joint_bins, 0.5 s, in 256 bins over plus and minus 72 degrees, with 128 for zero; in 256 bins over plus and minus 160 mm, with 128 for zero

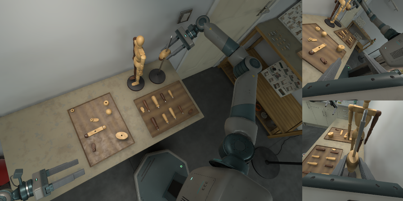R joints 68 84 -66 71 -44 79 -80, 567 -599 280, 37 68 -63, 88 -47 1, 46. L joints 60 38 -52 74 -49 100 -28, 579 163 235, -49 -78 -39, -65 2 76, 94. Torso joints 759. Base. Camera 415 5 1028, 8 -37 -93, -84 -53 14

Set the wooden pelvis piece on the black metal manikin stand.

127 128 128 127 129 129 126 122 128 128 128 128 128 128 128 187 128 128 128 128
